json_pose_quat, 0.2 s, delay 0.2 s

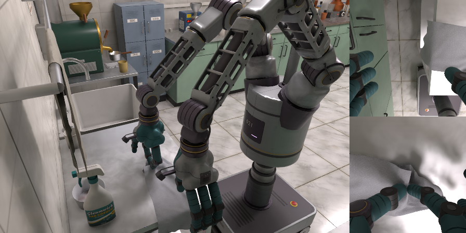R 759 4 910, 0 -4 -100, 7 -100 4, 0, tips 0 -17 232, 37 124 232, 0 10 236, -37 124 232. L 738 358 995, 0 3 -100, -2 -100 -3, 146, tips 0 93 233, 37 -81 235, 0 -81 235, -37 -80 235. Camera 1034 856 1695, -36 -78 -52, -91 42 0
{"right": {"position": [0.759, 0.004, 0.910], "rotation": [0.019, 0.999, 0.037, -0.002], "gripper": 0.000, "thumb": [0.000, -0.017, 0.232], "index": [0.037, 0.124, 0.232], "middle": [0.000, 0.010, 0.236], "ring": [-0.037, 0.124, 0.232]}, "left": {"position": [0.738, 0.358, 0.995], "rotation": [0.013, -1.000, 0.010, -0.002], "gripper": 0.146, "thumb": [0.000, 0.093, 0.233], "index": [0.037, -0.081, 0.235], "middle": [0.000, -0.081, 0.235], "ring": [-0.037, -0.080, 0.235]}}

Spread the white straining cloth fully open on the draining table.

{"right": {"position": [0.753, -0.044, 0.910], "rotation": [0.022, 0.999, 0.035, -0.003], "thumb": [0.000, -0.005, 0.228], "middle": [0.000, -0.008, 0.227], "ring": [-0.037, 0.124, 0.233]}, "left": {"position": [0.732, 0.328, 0.999], "rotation": [0.003, -1.000, 0.005, 0.000], "gripper": 0.114, "thumb": [0.000, 0.077, 0.232], "index": [0.037, -0.062, 0.235], "middle": [0.000, -0.062, 0.235], "ring": [-0.037, -0.061, 0.235]}}
